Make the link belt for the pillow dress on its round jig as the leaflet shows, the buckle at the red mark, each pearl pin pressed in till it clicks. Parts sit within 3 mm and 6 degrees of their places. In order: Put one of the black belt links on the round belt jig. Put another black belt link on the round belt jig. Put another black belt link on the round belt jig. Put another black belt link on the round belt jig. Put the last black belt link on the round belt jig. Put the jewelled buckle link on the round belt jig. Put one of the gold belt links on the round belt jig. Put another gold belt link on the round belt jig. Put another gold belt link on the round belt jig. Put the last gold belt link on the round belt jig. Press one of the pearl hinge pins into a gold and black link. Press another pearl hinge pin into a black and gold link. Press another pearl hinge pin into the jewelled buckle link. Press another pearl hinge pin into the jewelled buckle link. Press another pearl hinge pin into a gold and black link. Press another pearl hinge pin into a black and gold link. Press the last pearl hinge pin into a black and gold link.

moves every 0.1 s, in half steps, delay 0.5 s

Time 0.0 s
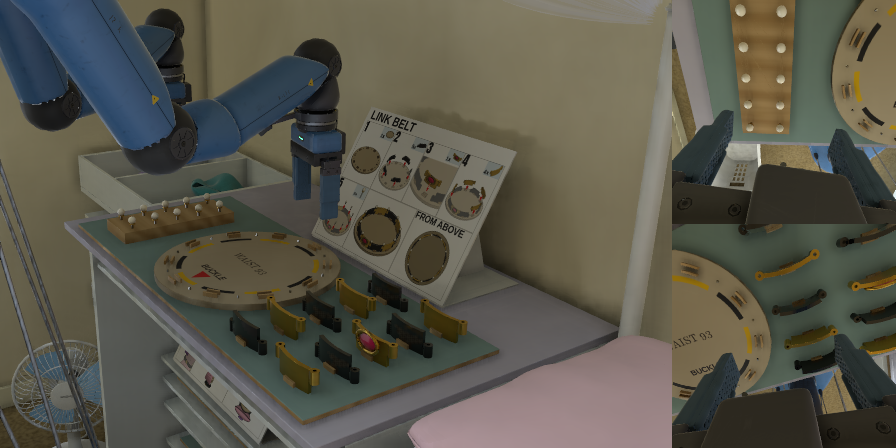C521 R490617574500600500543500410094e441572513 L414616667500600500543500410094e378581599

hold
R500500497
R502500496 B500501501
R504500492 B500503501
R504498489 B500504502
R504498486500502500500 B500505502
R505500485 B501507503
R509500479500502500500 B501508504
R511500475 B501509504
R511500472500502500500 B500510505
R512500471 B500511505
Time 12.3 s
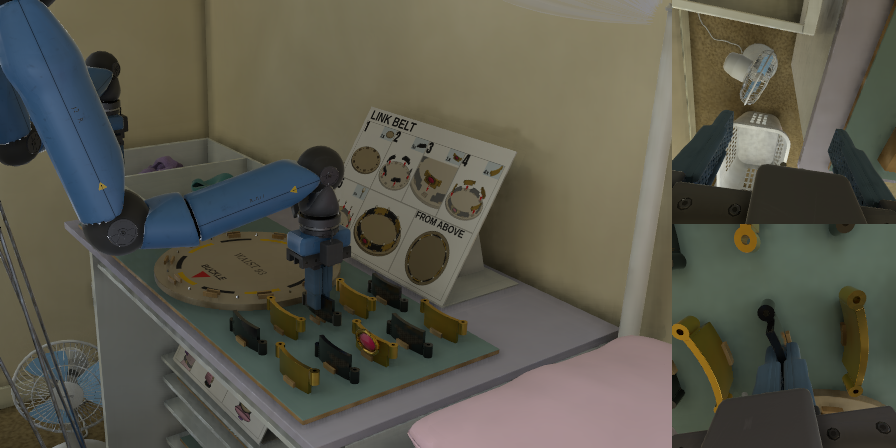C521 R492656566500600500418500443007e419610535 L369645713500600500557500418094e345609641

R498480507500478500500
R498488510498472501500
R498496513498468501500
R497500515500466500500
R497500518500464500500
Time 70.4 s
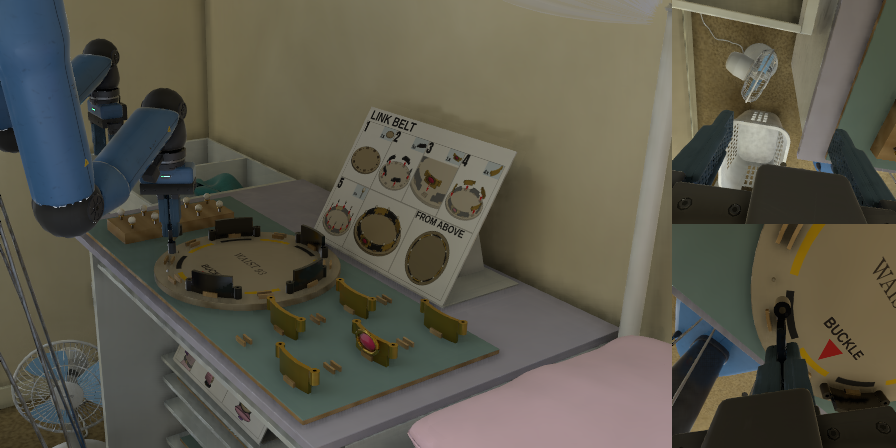C521 R422645615501600499600499502007e401605541 L369638714500600500557500418094e345602641

R499516498
R499512498
hold
hold
hold
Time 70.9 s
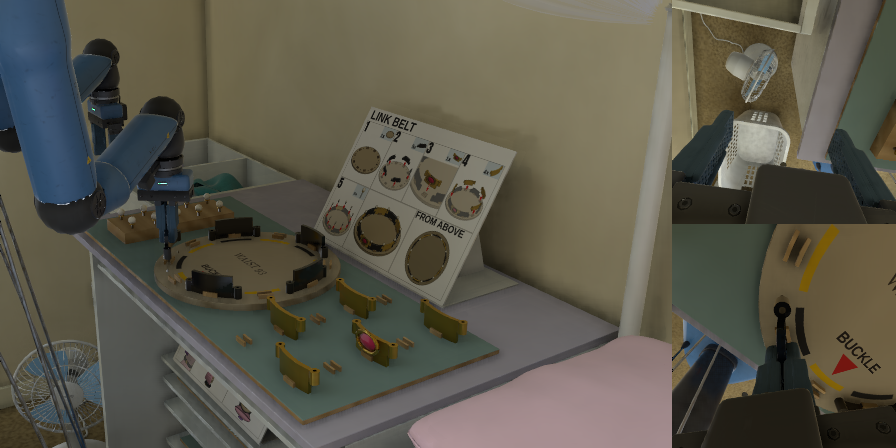C521 R421650618500600499600500498007e401605542 L369638713500600500557500418094e345602641

hold
R500500500
R498502501
R498504501
R500506500
R500506500
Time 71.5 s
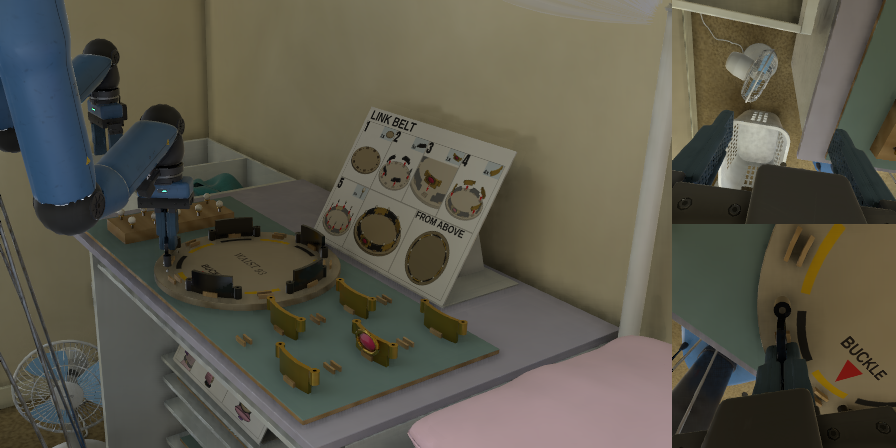C521 R421653618500600499600500498007e401605542 L369638713500600500557500418094e345602641

R500506500500502500500
R500506500
R502510499
R502512499
R500500500
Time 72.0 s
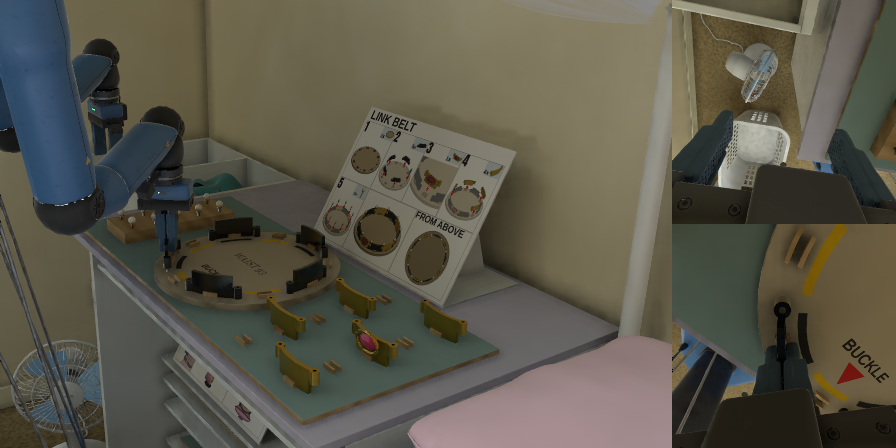C521 R421654618500600500600500498007e401605542 L369638713500600500557500418094e345602641

hold
hold
hold
hold
hold
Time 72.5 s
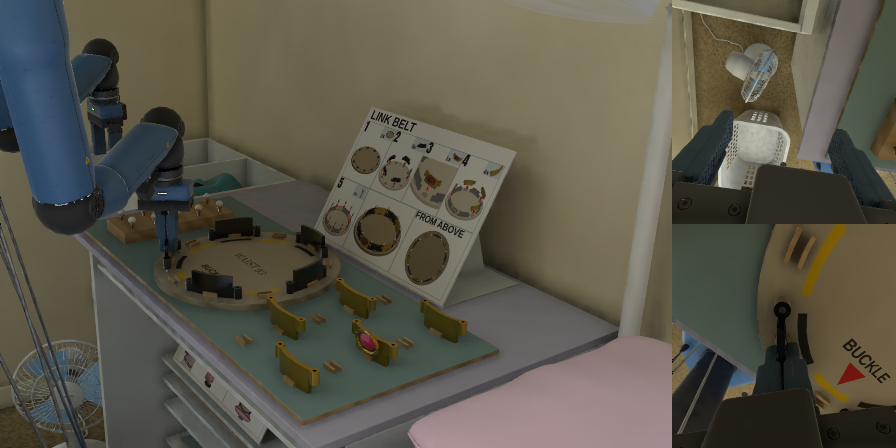C521 R421654618500600500600500497007e401605542 L369638713500600500557500418094e345602641

R500500497
hold
R500500497
hold
R502502499
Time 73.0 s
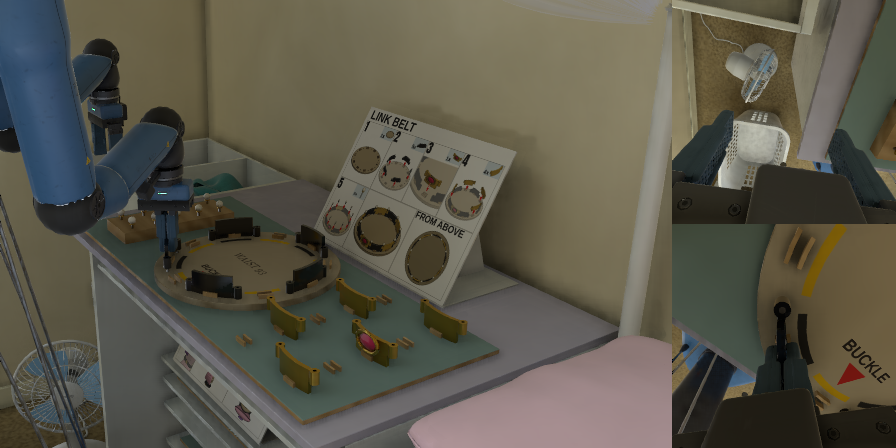C521 R421654618500600500600500497007e401605542 L369638713500600500557500418094e345602641

R500504500
R500506500
hold
R502508499
R502510499
R500500500
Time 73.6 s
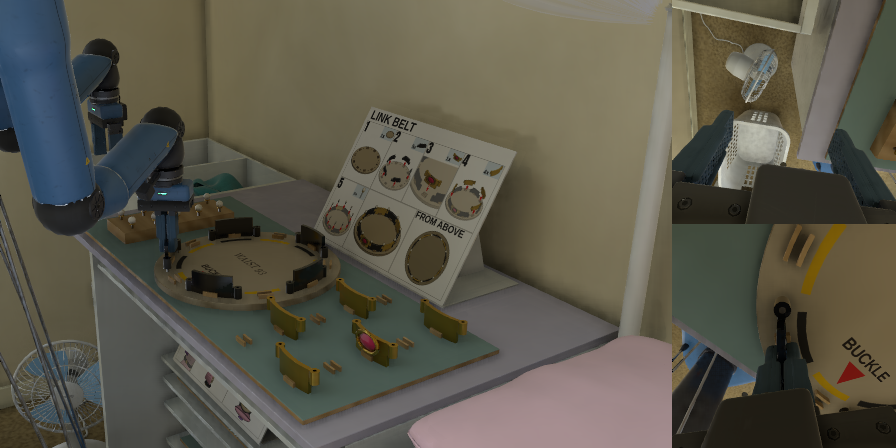C521 R421654618500600500600500497007e401605541 L369638713500600500557500418094e345602641

hold
hold
hold
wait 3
R502502499
R502504499
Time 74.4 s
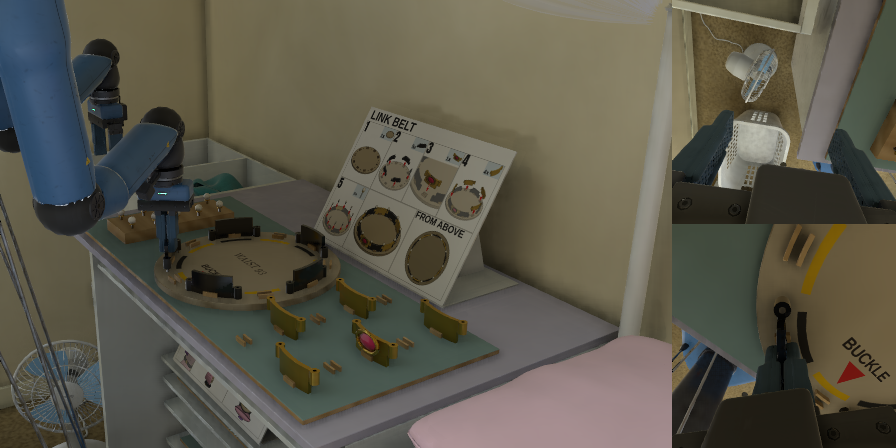C521 R421654618500600499600500497007e401605541 L369638713500600500557500418094e345602641

R500506500
hold
R500502500
R500504500
R500506500
R502506499
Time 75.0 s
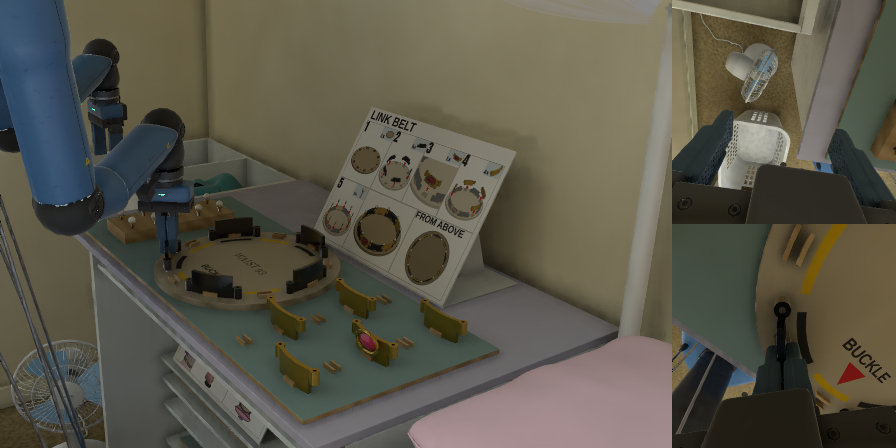C521 R421655618500600499600500497007e401605541 L369638713500600500557500418094e345602641

R502506499
hold
R500506500
hold
R502506499
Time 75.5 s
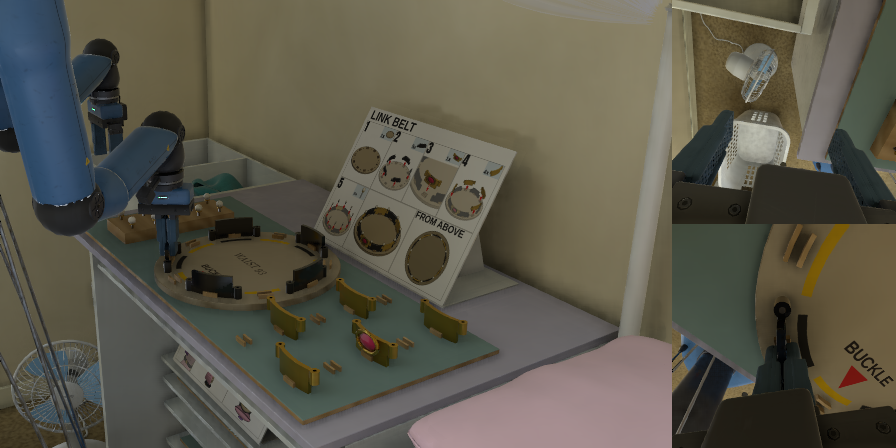C521 R421656618500600500600500497007e401605541 L369638713500600500557500418094e345602641

hold
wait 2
R500506497
hold
R499506498
R497506500
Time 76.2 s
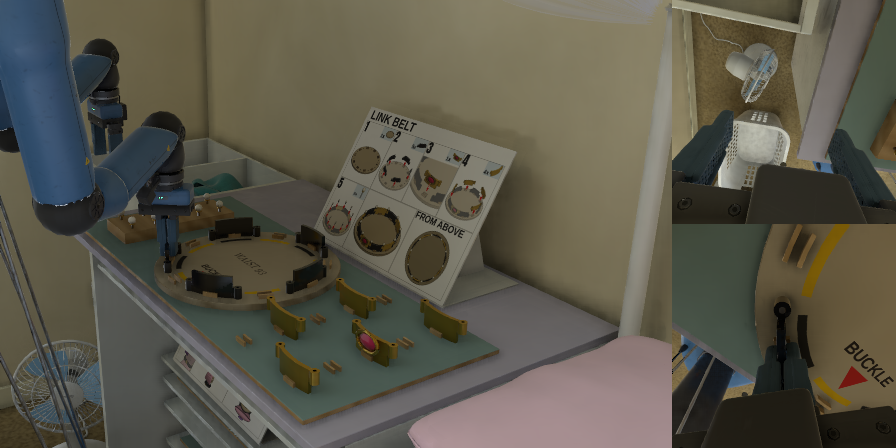C521 R421656618500600500600500497007e401605541 L369638713500600500557500418094e345602641

R498504501
R501506502
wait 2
R503504500
R504504499
R506506498
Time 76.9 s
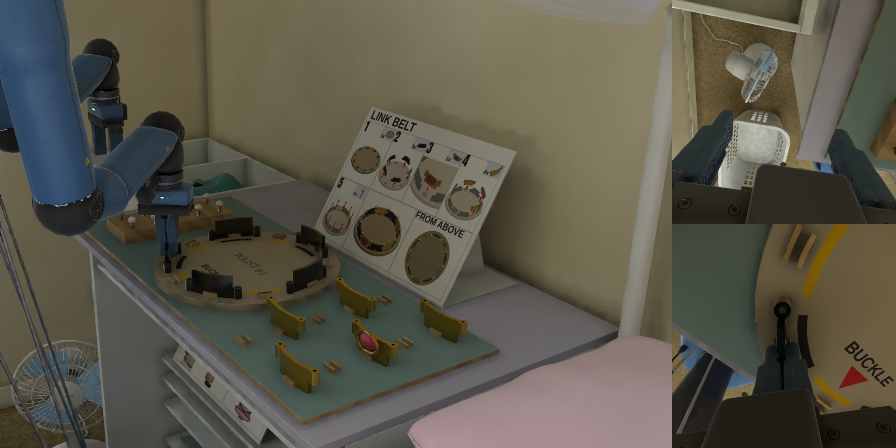C521 R421656618500600500600500497007e401605541 L369638713500600500557500418094e345602641

R505506496
R503506495
R505506493
R504506492
R504506492
R502506490
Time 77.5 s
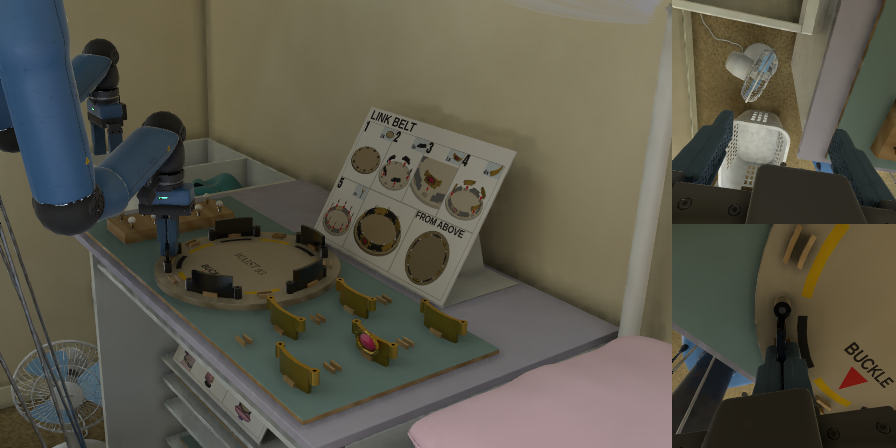C521 R421656618499600500600501497007e401605542 L369638713500600500557500418094e345602641

R501506492
R499506490
R498508491
hold
R496506493
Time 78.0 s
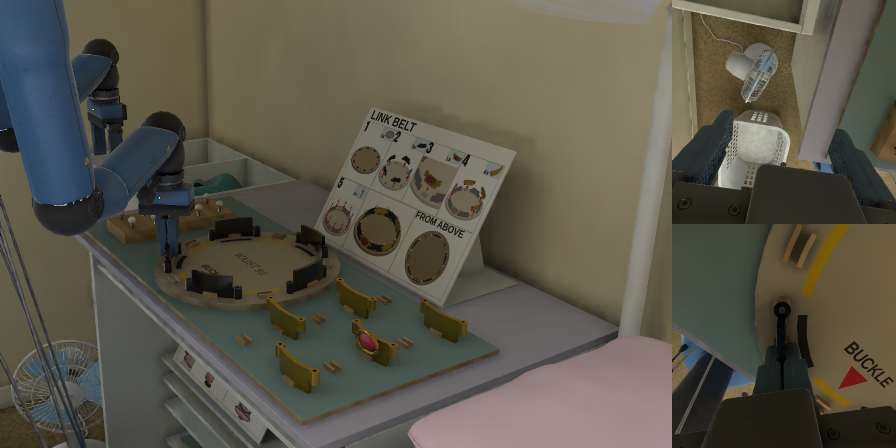C521 R421656618500600500600500497007e401605541 L369638714500600500557500418094e345602641

R495506494
R496508495
R497508497
R499506498
hold
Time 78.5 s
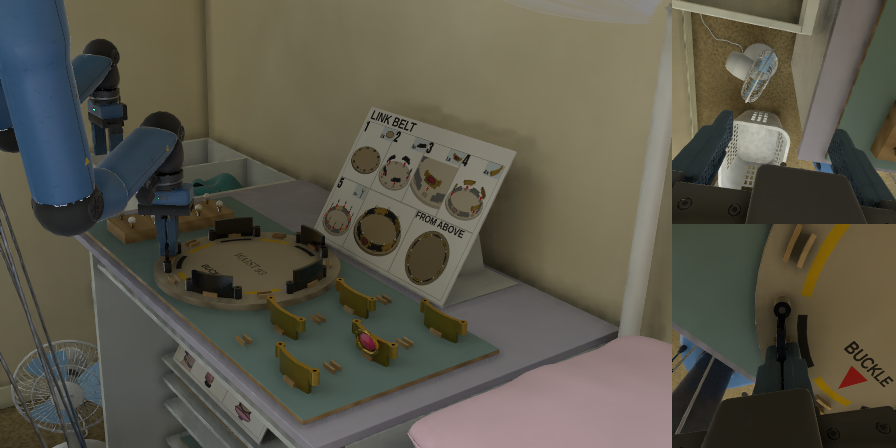C521 R421656618500600500600500497007e400605541 L369638714500600500557500418094e345602641

R500506500
R501506502
hold
R504506502
R506506500
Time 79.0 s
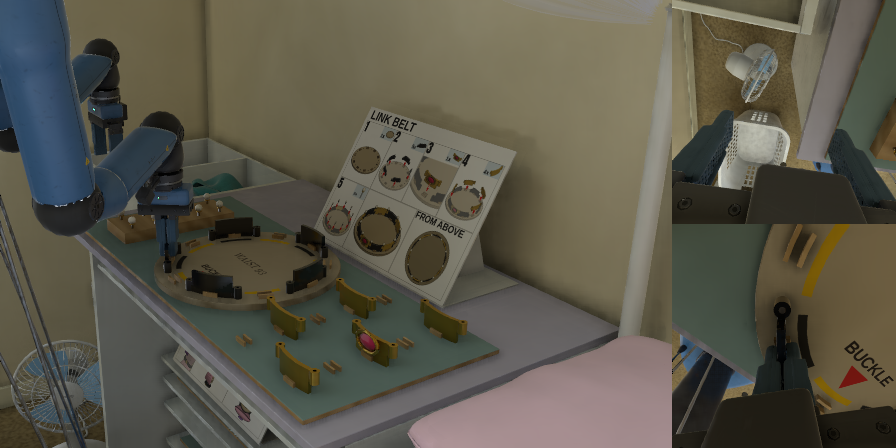C521 R421656618500600500600500497007e401605541 L369638713500600500557500418094e345602641

R506506498
hold
R505504496
R506506495
R506506492
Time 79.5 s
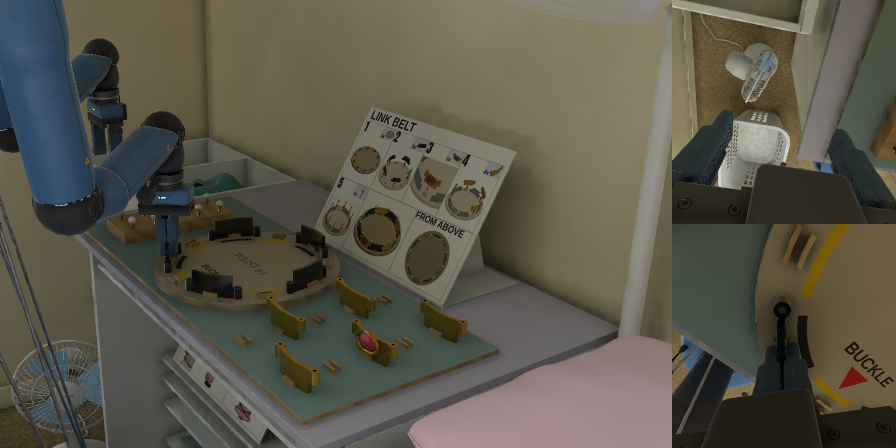C521 R421656618500600500600500497007e401605542 L369638713500600500557500418094e345602641

hold
R504506492
hold
R502506490
R501506492
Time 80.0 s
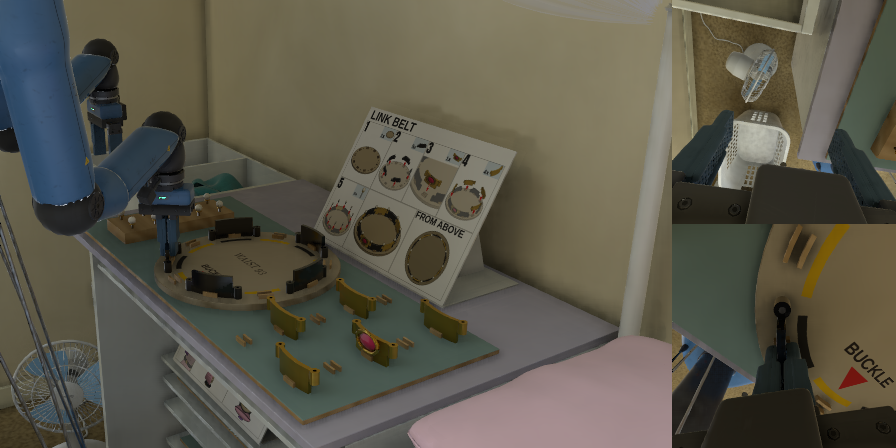C521 R421656618499600500600501497007e401605541 L369638714500600500557500418094e345602641

R501508492499500498500
hold
R500508494
hold
R502506493
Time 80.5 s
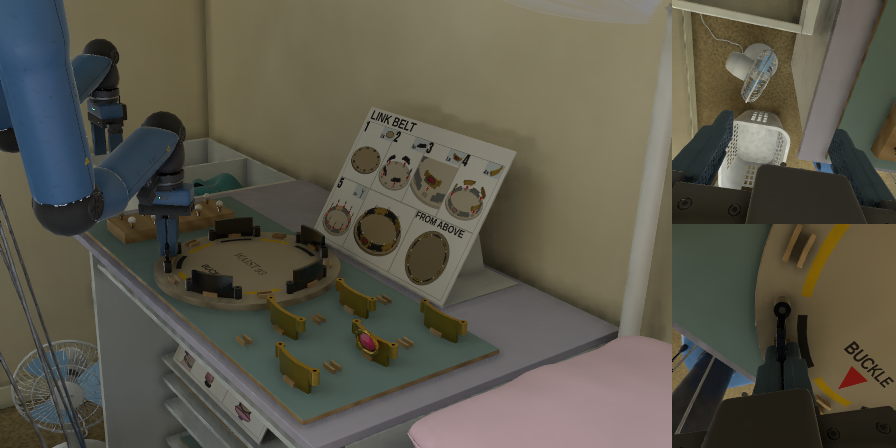C521 R421656618500600500600500497007e401605541 L369638714500600500557500418094e345602641

hold
R500506494500502500500
R500506494500504500500
R502508493500502500500
R502506493500498500500
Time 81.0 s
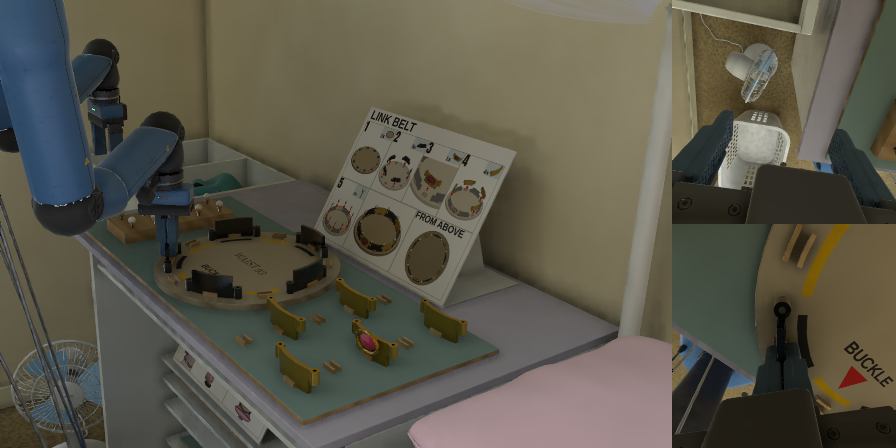C521 R421656618500600500600500498007e401605541 L369638713500600500557500418094e345602641

R500506494
R502506496499496498500
R503508495
R502506493500502500500
hold
R502506496499504498500
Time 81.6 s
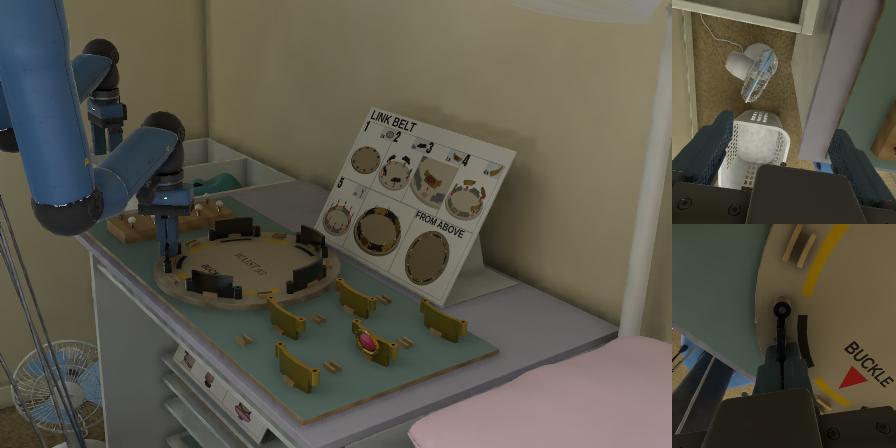C521 R421656618500600500600500498007e401605541 L369638714500600500557500418094e345602641

R500508494
R500506494500502500500
R502506496498498501500
hold
R499506496500498500500
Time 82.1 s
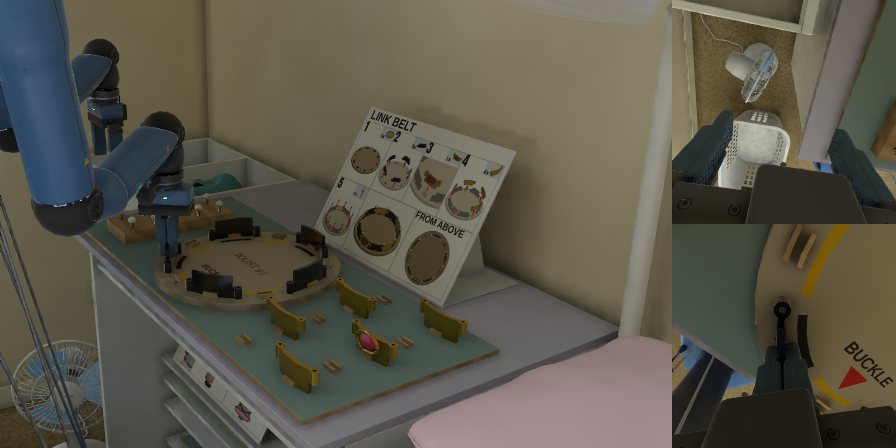C521 R421656618500600500600500497007e400605541 L369638714500600500557500418094e345602641

R500506497499496498500
R502506499
R503506497500504500500
R503506497500506500500
R502506499
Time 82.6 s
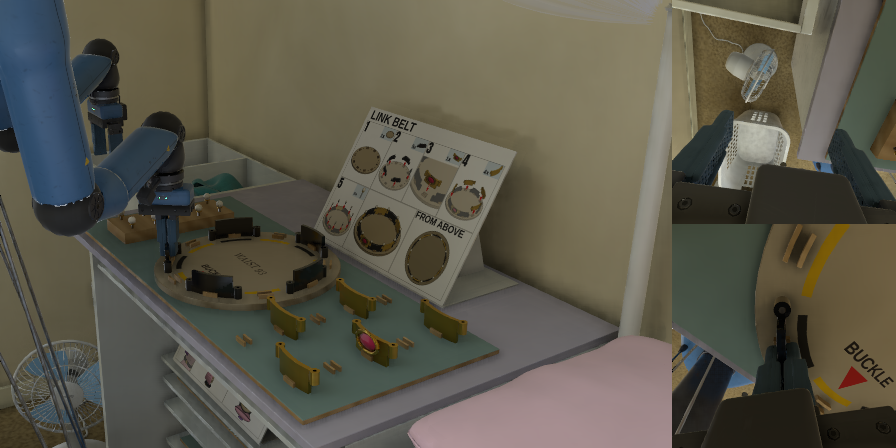C521 R421656618500600500600500498007e401605541 L369638713500600500557500418094e345602641

R504506499
hold
R503506497
R505506496499496498500
R505506496499494498500
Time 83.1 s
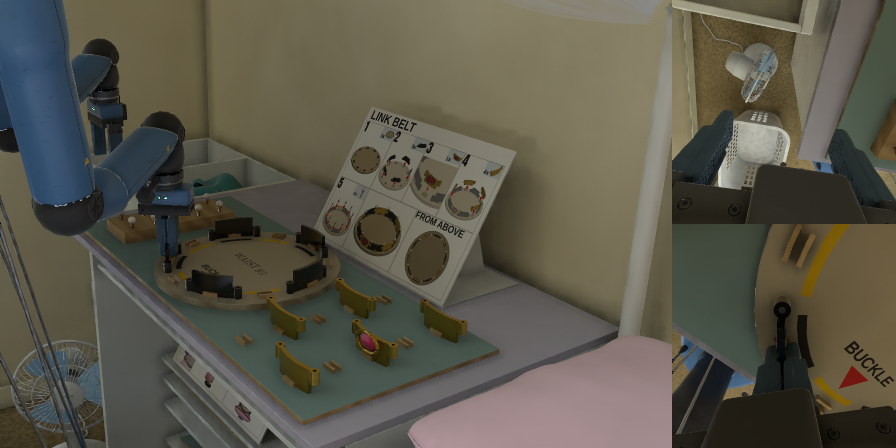C521 R421656618500600500600500497007e401605541 L369638713500600500557500418094e345602641

R503506497
R502506496
hold
R502506496500500500500
R500506497
R499506498
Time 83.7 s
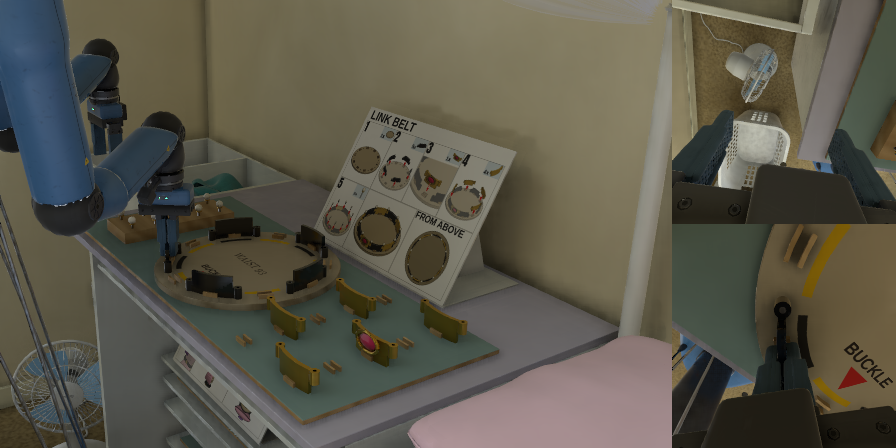C521 R421656618500600500600500498007e401605541 L369638713500600500557500418094e345602641

R499506498500504500500
R499506498500506500500
R500506500
R501506502500498500500
R501506502500496500500
R501506502500494500500
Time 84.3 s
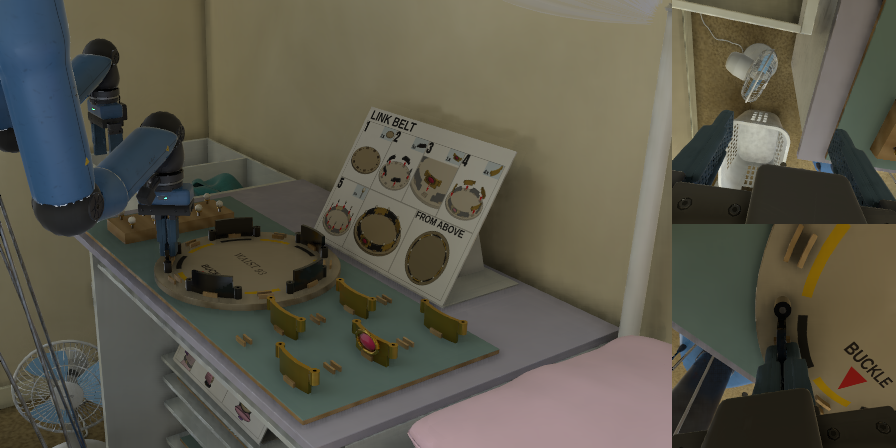C521 R421656618500600500600500498007e401605541 L369638713500600500557500418094e345602641

R504506502
R506504500500502500500
R504504499499504498500
R504506499499504498500
R506506498499504498500
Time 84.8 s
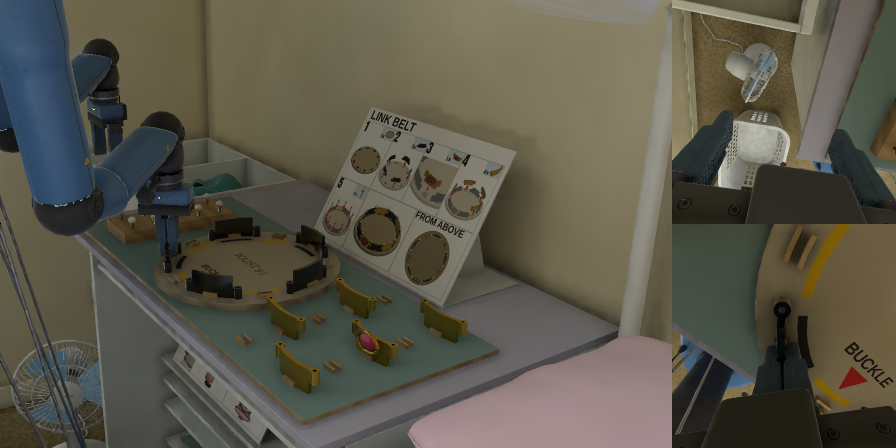C521 R421656618500600500600500498007e401605541 L369638713500600500557500418094e345602641

R507506496499502498500
R506506495499496498500
R505506493
R506506492499496498500
R505506490499500498500
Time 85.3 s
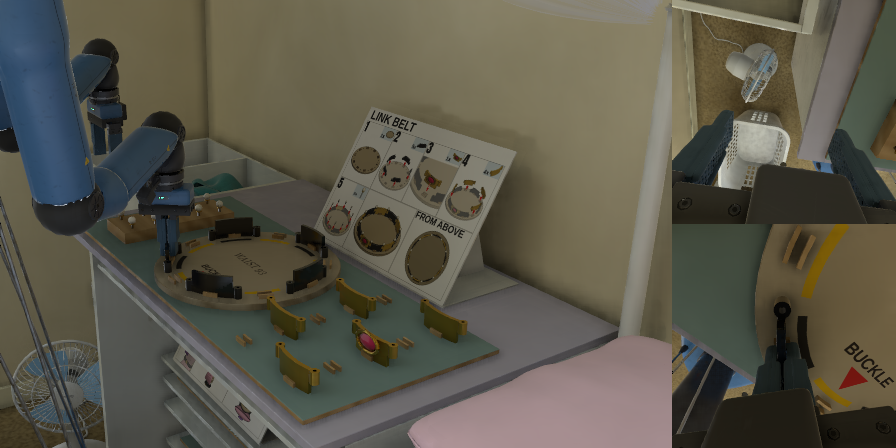C521 R421656618500600500600500497007e401605541 L369638713500600500557500418094e345602641

R504506492499504498500
R502506493
R501506492499504498500
hold
R499508493500500500500
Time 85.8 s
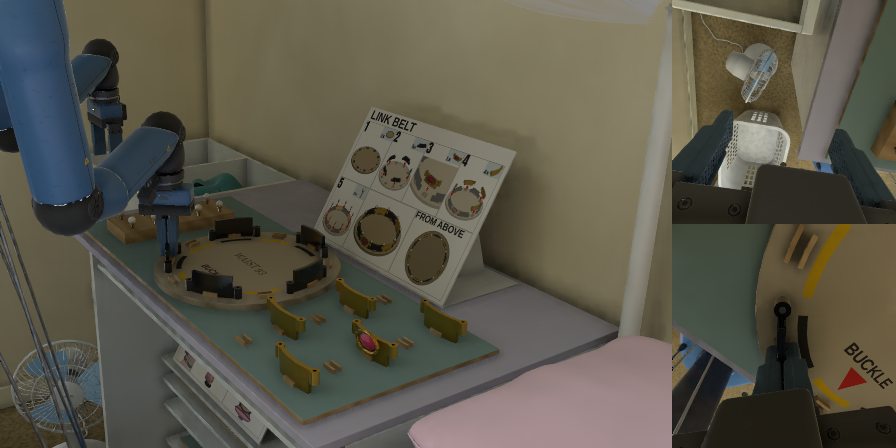C521 R421656618499600500600501499007e401605541 L369638714500600500557500418094e345602641

R498508494
hold
R496506495498496501500
hold
R496506498498500501500
R497506500498504501500
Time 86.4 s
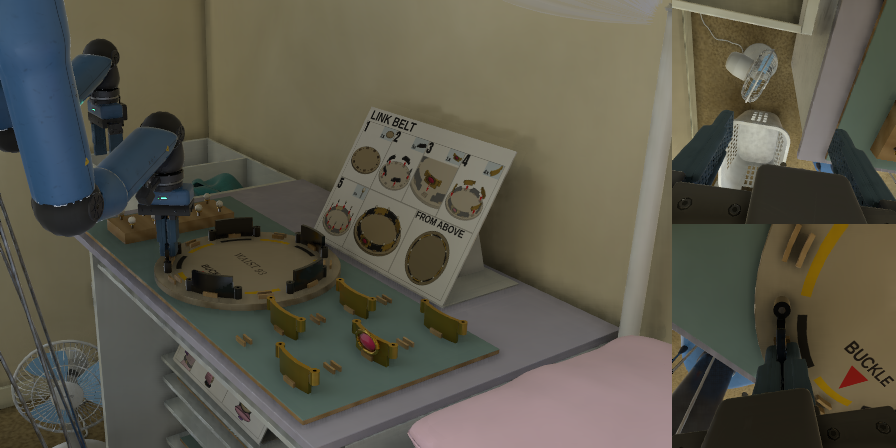C521 R421656618500600500600500497007e400605541 L369638714500600500557500418094e345602641

R497506500500506500500
R498506501498502501500
R497506503498496501500
R500506503498494501500
R500506500
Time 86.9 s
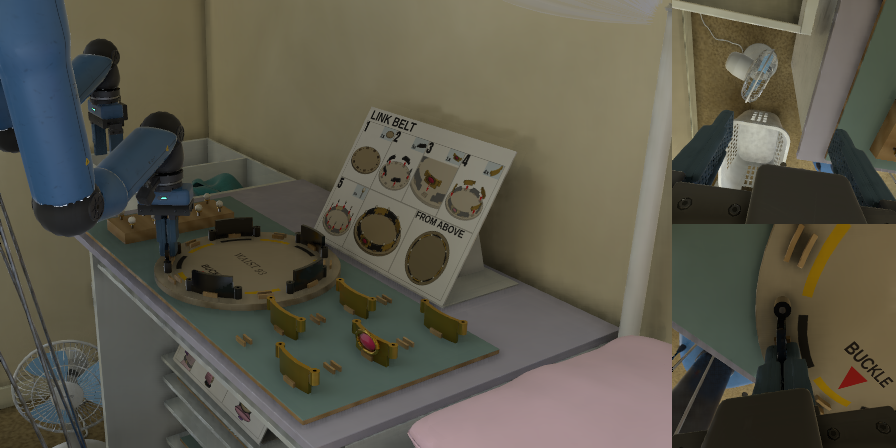C521 R421656618500600500600500498007e400605541 L370638713500600500557500418094e345602641

R502506499
R502506499500500500500
hold
R500506497500502500500
R500506497500506500500
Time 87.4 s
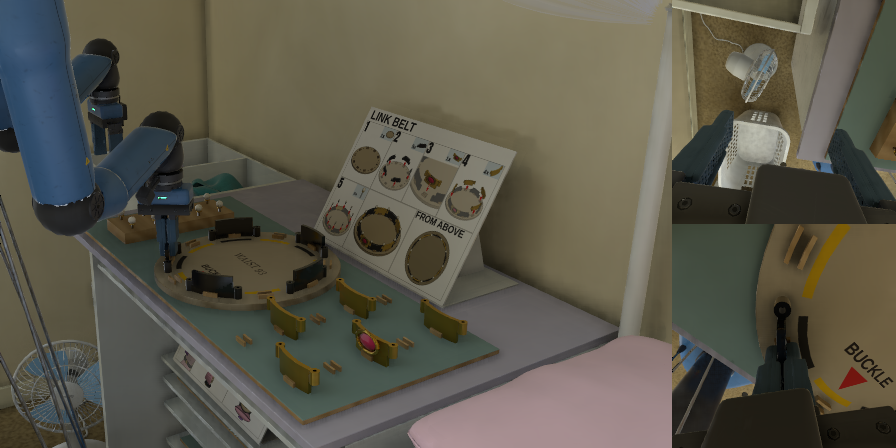C521 R421656618500600500600500498007e401605542 L369638713500600500557500418094e345602641

R502504499
R500506497500498500500
R502506496499494498500
R502506496499494498500
R500506497500500500500
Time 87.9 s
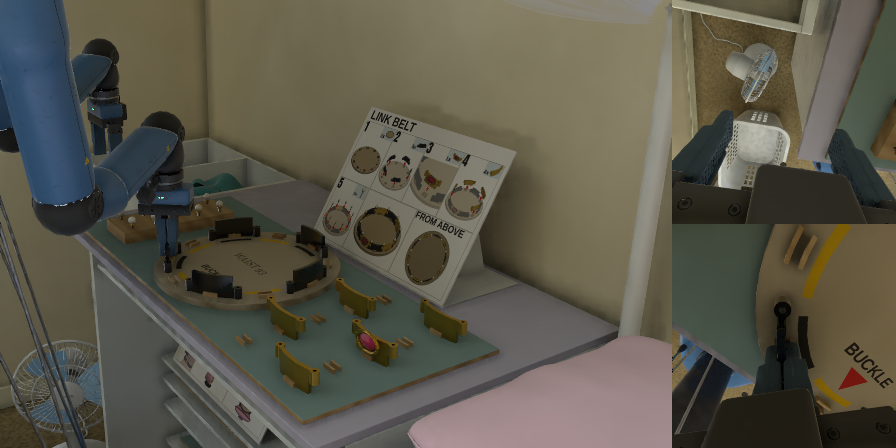C521 R421656618500600500600500498007e401605541 L369638713500600500557500418094e345602641

R500506497500504500500
R500506497500506500500
hold
R502506499500496500500
R502506499500494500500
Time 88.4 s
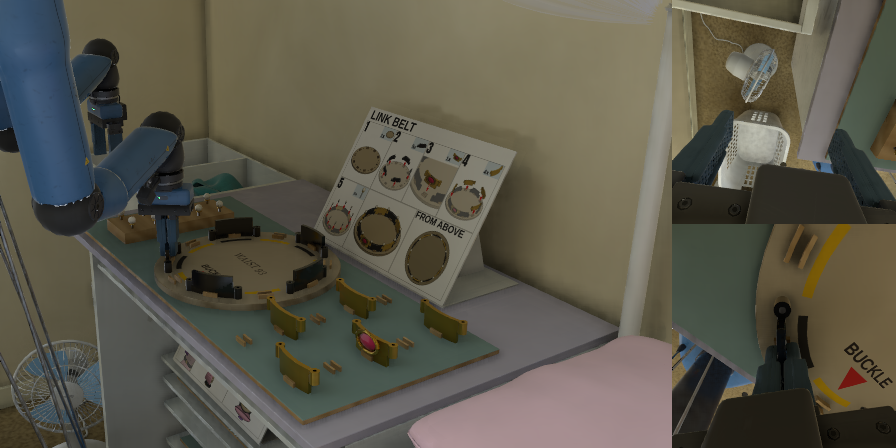C521 R421656618500600500600500499007e401605541 L369638713500600500557500418094e345602641

hold
hold
R502504499500502500500
R502506499499506498500
hold
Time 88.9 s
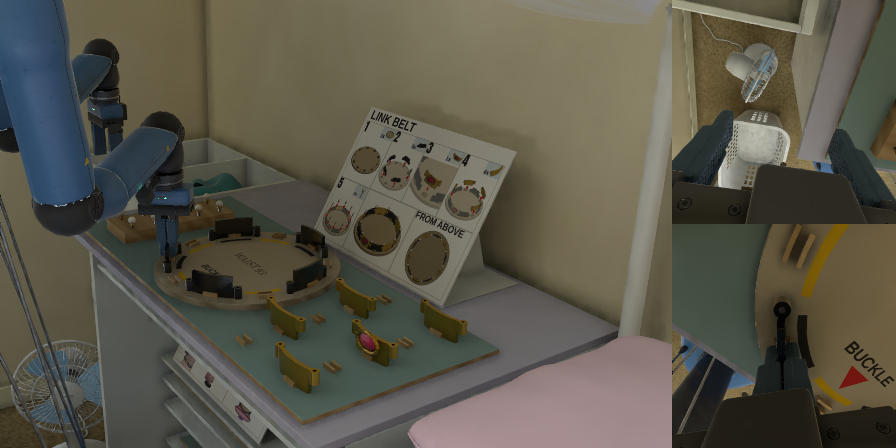C521 R421656618500600500600500498007e401605541 L369638713500600500557500418094e345602641

R503506497500498500500
R503506497500494500500
hold
R503504497499500498500
R502506496500504500500
R500506497
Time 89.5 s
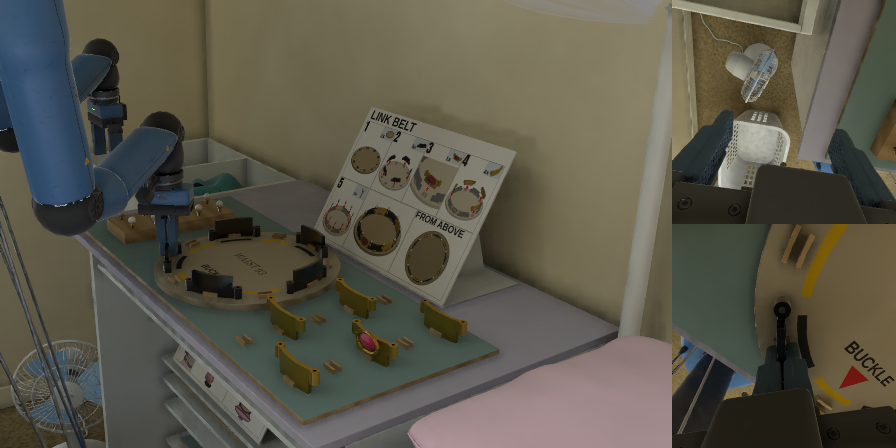C521 R421656618500600500600500496007e401605541 L369638713500600500557500418094e345602641

R500506497499504498500
R500506497499502498500
R500506497500496500500
R500506500498494501500
hold
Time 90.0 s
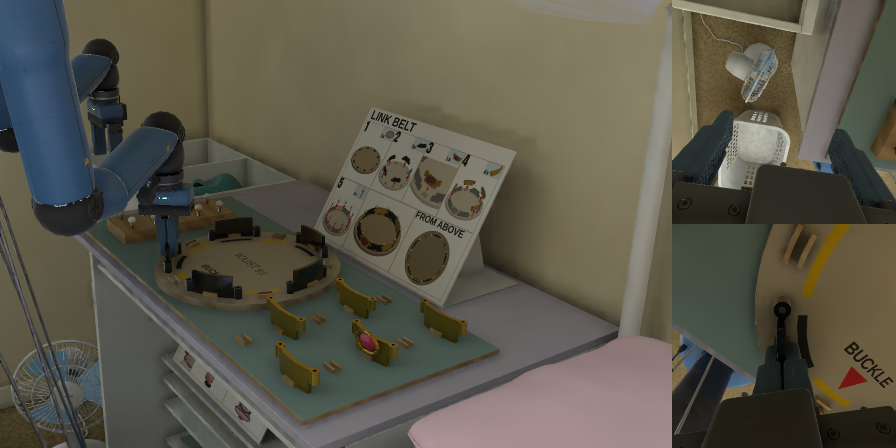C521 R421656618500600500600500497007e401605541 L369638713500600500557500418094e345602641

R499506498500500500500
R500506500499504498500
R501506502500506500500
hold
R502504499500496500500
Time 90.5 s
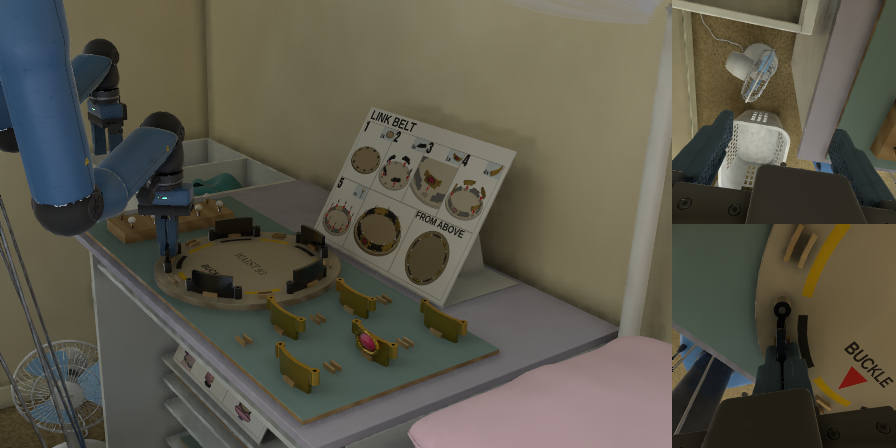C521 R421656618500600500600500498007e401605541 L369638713500600500557500418094e345602641

R504506499499494498500
hold
R503506497500502500500
R505504496500506500500
R505506496
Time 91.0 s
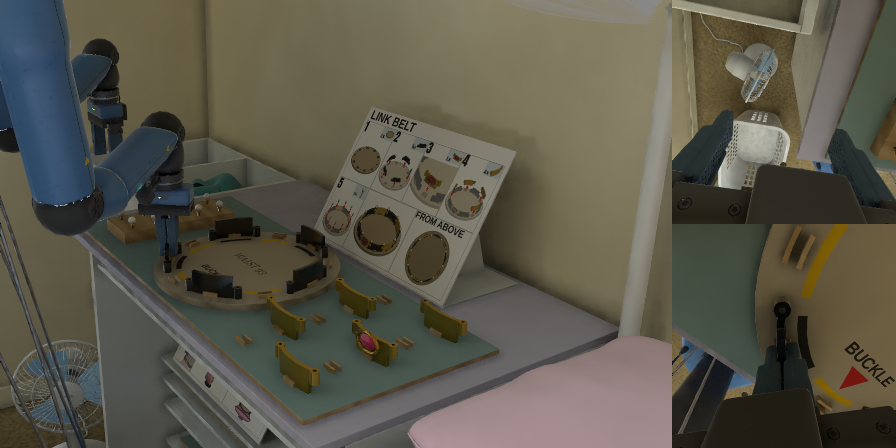C521 R421656618500600500600500496007e401605541 L369638713500600500557500418094e345602641

R503506495499502498500
R502506493499498498500
R504506492
R502506493499496498500
R502506493499496498500
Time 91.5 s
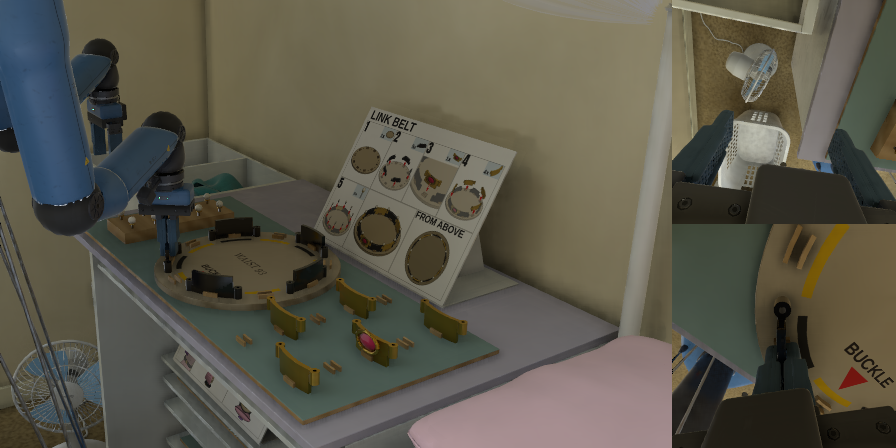C521 R421656618500600500600500497007e401605541 L369638713500600500557500418094e345602641

hold
hold
R502500499500500500500
hold
hold
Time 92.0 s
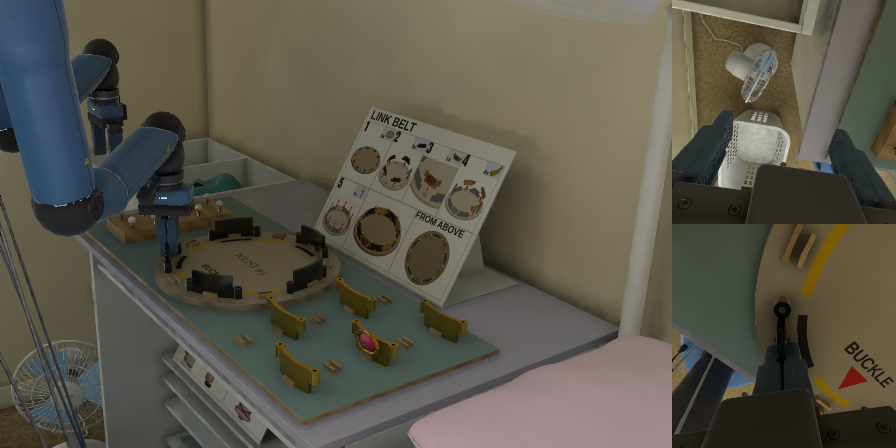C521 R421656618500600500600500498007e400605541 L369638714500600500557500418094e345602641

hold
R500500500500500500500
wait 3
R500500500500500500523
hold
hold
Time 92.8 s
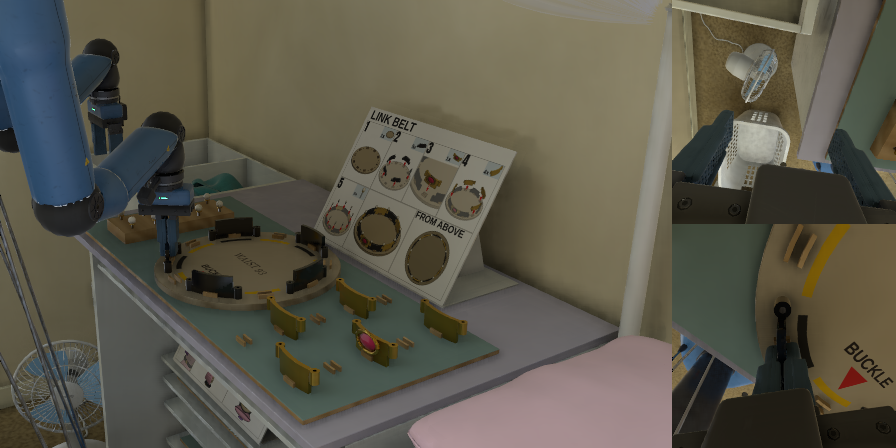C521 R421656618500600500600500498007e401605541 L369638713500600500557500418094e345602641

hold
hold
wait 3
R502492496
R502484493499502498500
R500472494
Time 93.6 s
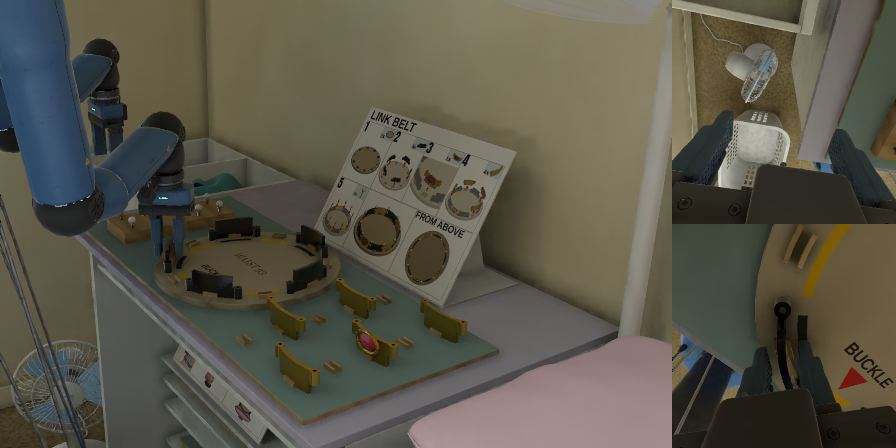C521 R421656618500600500600500498030e401605541 L369638713500600500557500418094e345602641

R500464497
R505470496500498500500
R509480492500496500500
R518484484500492500500
R529486475500490500500
R537492466500490500500
